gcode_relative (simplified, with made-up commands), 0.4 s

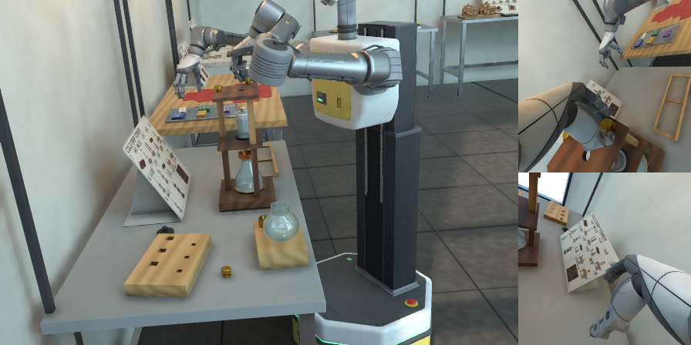R 441 -520 316, 0 0 -100, 92 39 0, 89, tips 10 -1 133, 26 104 135, 7 104 135, -11 44 71. L 358 -149 410, 0 0 -100, -54 84 0, 28, tips 15 -29 134, 26 -73 136, 6 -73 135, -11 -44 71. Base. Camera 1101 1450 727, -40 -85 -35, -89 45 -7

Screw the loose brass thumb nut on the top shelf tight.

T1 G91 G1 X0.0 Y0.0 Z0.0 A0.0 B0.0 C0.0 S88.9
T2 G91 G1 X-0.4 Y-0.2 Z0.3 A0.0 B0.1 C5.0 S21.3
T2 M100 (thumb) 1.0 -4.9 0.0
T2 M100 (index) 0.3 5.5 0.0
T2 M100 (middle) 0.0 4.5 0.0
